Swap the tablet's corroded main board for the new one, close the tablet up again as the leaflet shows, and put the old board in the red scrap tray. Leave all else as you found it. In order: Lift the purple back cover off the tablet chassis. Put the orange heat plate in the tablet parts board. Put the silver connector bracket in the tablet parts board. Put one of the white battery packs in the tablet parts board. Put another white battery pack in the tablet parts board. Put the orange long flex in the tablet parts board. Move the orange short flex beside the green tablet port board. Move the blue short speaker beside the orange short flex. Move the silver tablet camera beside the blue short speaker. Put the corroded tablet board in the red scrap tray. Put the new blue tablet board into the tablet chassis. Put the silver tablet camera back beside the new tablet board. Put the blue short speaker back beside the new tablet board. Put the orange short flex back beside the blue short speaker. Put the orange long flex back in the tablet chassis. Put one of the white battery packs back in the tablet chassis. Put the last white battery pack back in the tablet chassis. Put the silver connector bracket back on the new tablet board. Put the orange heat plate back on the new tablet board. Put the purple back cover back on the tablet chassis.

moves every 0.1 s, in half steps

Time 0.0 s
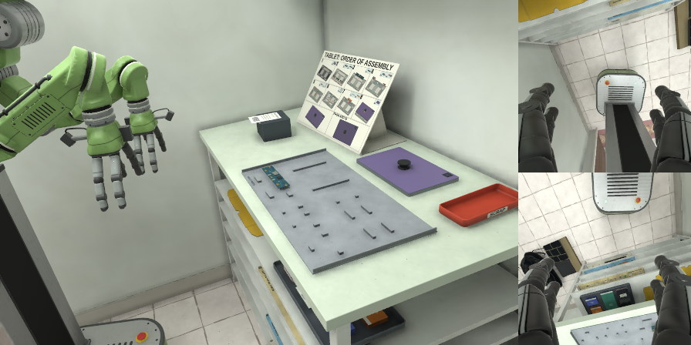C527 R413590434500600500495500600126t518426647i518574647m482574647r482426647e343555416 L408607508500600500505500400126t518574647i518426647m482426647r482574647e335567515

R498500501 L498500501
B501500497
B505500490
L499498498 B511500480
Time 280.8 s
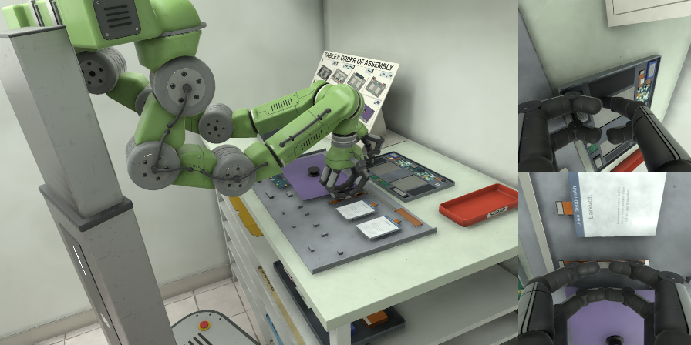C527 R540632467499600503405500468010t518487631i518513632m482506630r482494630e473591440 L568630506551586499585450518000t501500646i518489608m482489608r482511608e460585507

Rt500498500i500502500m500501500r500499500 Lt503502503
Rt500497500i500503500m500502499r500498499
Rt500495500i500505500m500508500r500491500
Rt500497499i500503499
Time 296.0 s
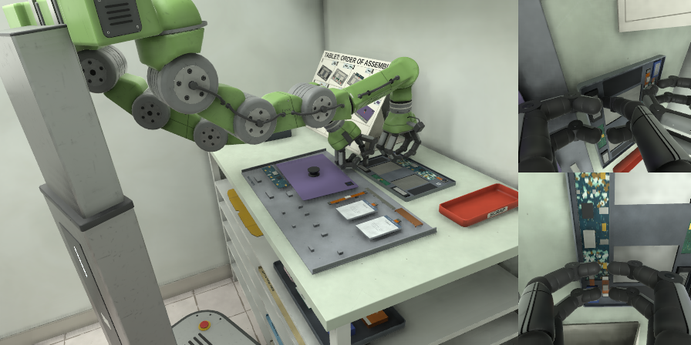C527 R590630508501600500407501464007t518488630i518511631m482512631r482488631e523569471 L564630506553585499583448518000t500501647i518489608m482489608r482511609e455591507

R499504509500502500500 Lt503497500
R499506504
R499506503
hold
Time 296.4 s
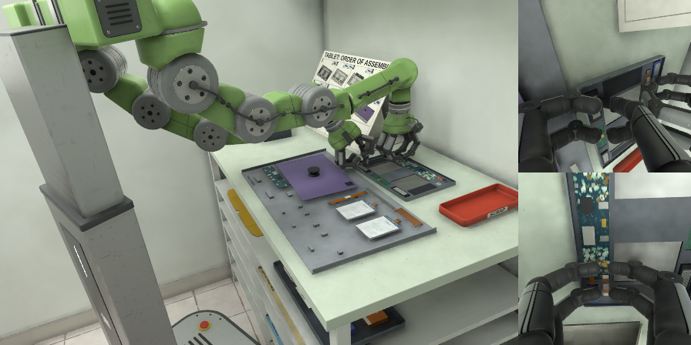C527 R589631509501600500406501465007t518488630i518511631m482512631r482488631e523569472 L564630506553585499583448518000t500500647i518489608m482489608r482511609e455591507

R499502503
hold
Lt504497500
hold
Lt504496500
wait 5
R501500502 Lt503496499
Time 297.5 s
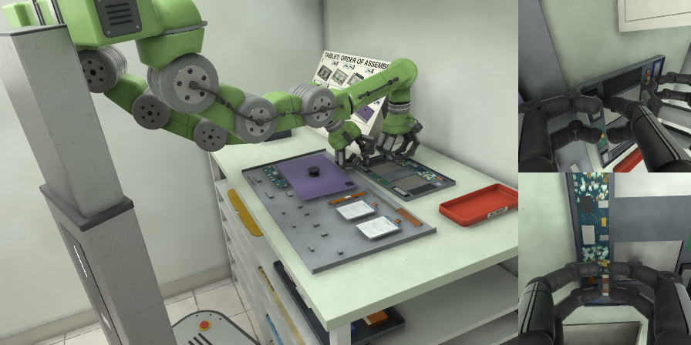C527 R589631510501600500406501465007t518488630i518511631m482512631r482488631e523569472 L564630506553585499583448518000t500501647i518489608m482489608r482511609e455591507

hold
Lt503495499
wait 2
R499502498
R500504494
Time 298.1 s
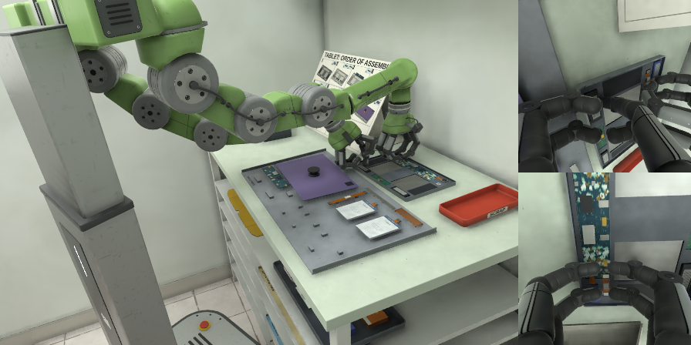C527 R589632509501600500406501465007t518488630i518511631m482512631r482488631e523569472 L564630506553585499583448518000t500501647i518489608m482489608r482511609e455591507

R501506491
R501506491
R500506494 Lt503494500
hold
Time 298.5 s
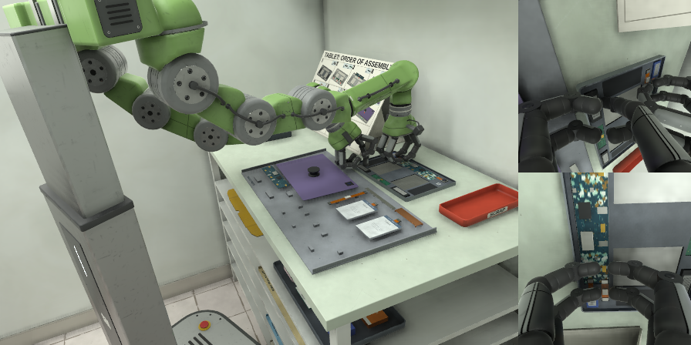C527 R590633508501600500406501465007t518488630i518511631m482512631r482488631e522570471 L564630506553585499583448518000t500500647i518489608m482489608r482511609e455591507

hold
Lt504495500
hold
Lt504495499
hold
R500502500500498500500 Lt504495499
R501504502
R501506502 Lt504495499
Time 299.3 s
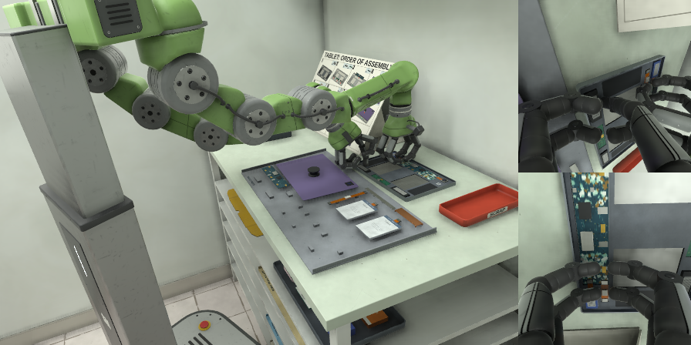C527 R590633508501600500407501464007t518488630i518511631m482512631r482488631e522571471 L564630506553585499583448518000t500500647i518489608m482489608r482511609e455591507

R501506502
hold
Lt504495499
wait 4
R499500498
Rr500499501
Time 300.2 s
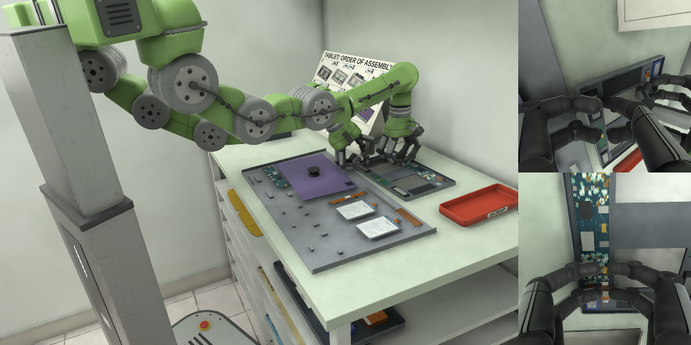C527 R590633508501600500407501464007t518488630i518511631m482512631r482488630e523571471 L564630506553585499583448518000t500500647i518489608m482489608r482511609e455591507

hold
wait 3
Rt500505500i500495500m500495500r500505500
hold
Ri500495500m500495500r500506499
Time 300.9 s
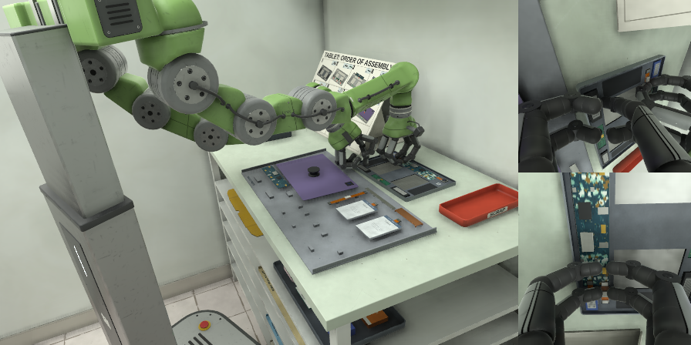C527 R590633508501600500407501464001t518491630i518509631m482509631r482491631e522571471 L564630506553585499583448518000t500500647i518489608m482489608r482511609e455591507

Rt500504500i500495500m500499500r500505499
Rt500500499i500499499m500498498r500503498 Lt503494500
Rt500502498i500494496m500493496r500507495
Rt500505495i500489492m500487492r500512491
Rt500509494i500486490m500484489r500516489
Lt504495499
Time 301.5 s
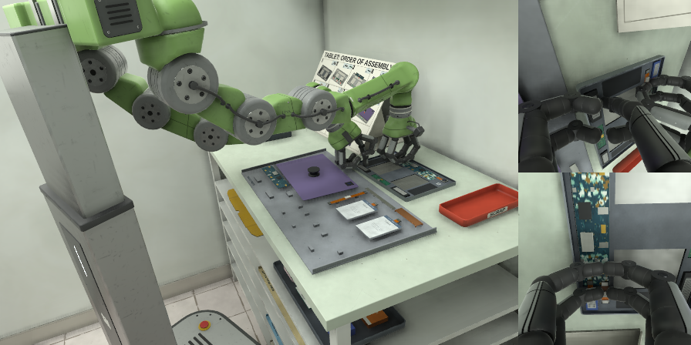C527 R590633508501600500407501464000t518494629i518504629m482509631r482491631e523571471 L564629506553585499583448518000t500500647i518489608m482489608r482511609e455591507

Rt500508495i500488492
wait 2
Lt504495499
R498500501
hold
R498498501 Lt504495499
hold
R500496500r500517489
hold
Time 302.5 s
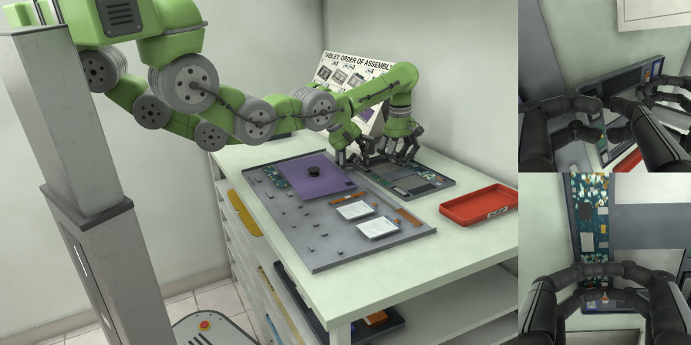C527 R590633508501600500407501464000t518494629i518504629m482509631r482491631e522571471 L564630506553585499583448518000t500500646i518489608m482489608r482511609e455591507

R499494498
hold
hold
R499498503
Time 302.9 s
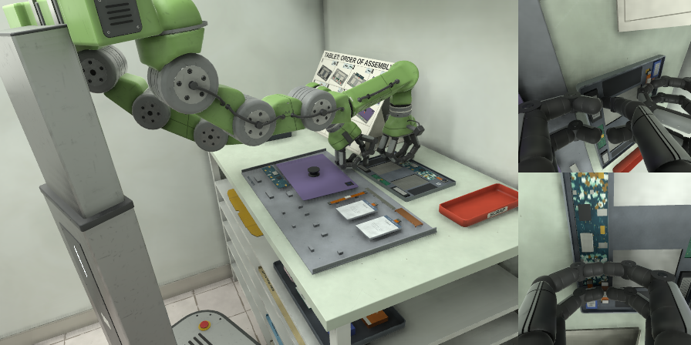C527 R590633507501600500407501464000t518494629i518504629m482509631r482491631e522571470 L564630506553585499583448518000t500500647i518489608m482489608r482511609e455591507

hold
R498496501
hold
R500498500
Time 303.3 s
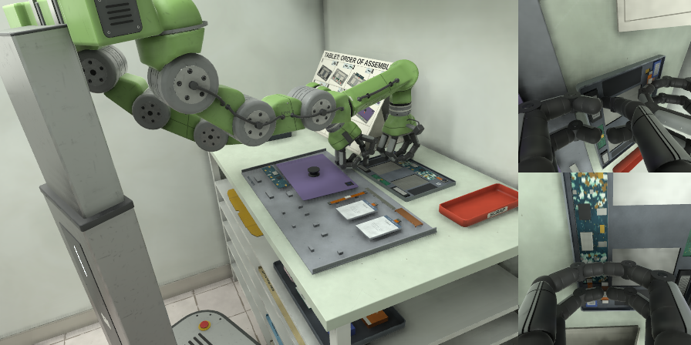C527 R589632508501600500407501464000t518494629i518504629m482509631r482491631e522571470 L564630506553585499583448518000t500500647i518489608m482489608r482511609e455591507

hold
R501500502
hold
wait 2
R501494497
